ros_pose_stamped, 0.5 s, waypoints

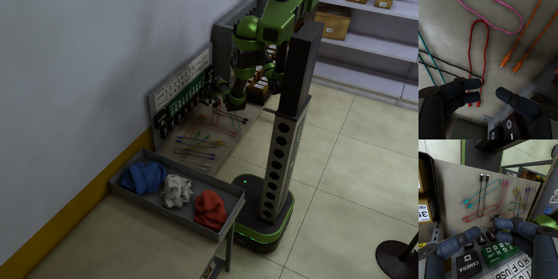R 301 -323 313, 10 46 -88, -24 87 43, 22, tips 0 -20 130, 12 19 130, -12 19 130. L 461 -145 81, 4 -18 -98, 92 40 -3, 22, tips 0 20 129, 12 -19 131, -12 -19 131. Base. Camera -451 1531 1490, 36 -65 -67, -87 -49 1
right_pose: {position: {x: 0.3015, y: -0.3234, z: 0.3133}, orientation: {x: -0.107, y: 0.964, z: 0.233, w: 0.076}}
right_gripper: {position: 0.0222}
right_thumb: {thumb_x: 0.0000, thumb_y: -0.0205, thumb_z: 0.1295}
right_index: {index_x: 0.0115, index_y: 0.0188, index_z: 0.1302}
right_middle: {middle_x: -0.0115, middle_y: 0.0188, middle_z: 0.1302}
left_pose: {position: {x: 0.4614, y: -0.1449, z: 0.0812}, orientation: {x: 0.546, y: 0.833, z: -0.063, w: 0.068}}
left_gripper: {position: 0.0216}
left_thumb: {thumb_x: 0.0000, thumb_y: 0.0199, thumb_z: 0.1290}
left_index: {index_x: 0.0115, index_y: -0.0188, index_z: 0.1307}
left_middle: {middle_x: -0.0115, middle_y: -0.0188, middle_z: 0.1307}
base: {forward: 0.0000, left: 0.0000, turn_left: 0.000}

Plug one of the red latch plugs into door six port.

right_pose: {position: {x: 0.3012, y: -0.3221, z: 0.3138}, orientation: {x: -0.108, y: 0.964, z: 0.232, w: 0.079}}
right_gripper: {position: 0.0215}
right_thumb: {thumb_x: 0.0000, thumb_y: -0.0200, thumb_z: 0.1297}
right_index: {index_x: 0.0115, index_y: 0.0186, index_z: 0.1308}
right_middle: {middle_x: -0.0115, middle_y: 0.0186, middle_z: 0.1308}
left_pose: {position: {x: 0.4646, y: -0.1541, z: 0.0779}, orientation: {x: 0.548, y: 0.832, z: -0.061, w: 0.064}}
left_gripper: {position: 0.0219}
left_thumb: {thumb_x: 0.0000, thumb_y: 0.0204, thumb_z: 0.1289}
left_index: {index_x: 0.0115, index_y: -0.0184, index_z: 0.1304}
left_middle: {middle_x: -0.0115, middle_y: -0.0184, middle_z: 0.1304}
base: {forward: 0.0001, left: -0.0001, turn_left: 0.000}
